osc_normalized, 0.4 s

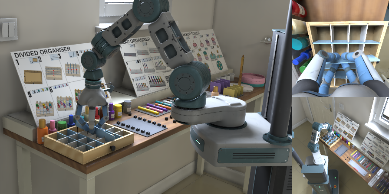R 527 -130 61, 2 -2 -100, 2 100 -2, 13, tips 0 -16 157, 17 0 157, 0 16 157, -17 0 156. Base. Camera 512 1222 589, -13 -95 -29, -99 12 5

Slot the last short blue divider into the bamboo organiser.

[-0.006, 0.002, 0.063, -0.037, -0.042, -0.001, 0.80, 0.000, -0.008, 0.000, 0.000, 0.000, 0.000, 0.000, 0.008, 0.000, -0.004, 0.000, 0.007, 0.000, 0.000, 0.000]
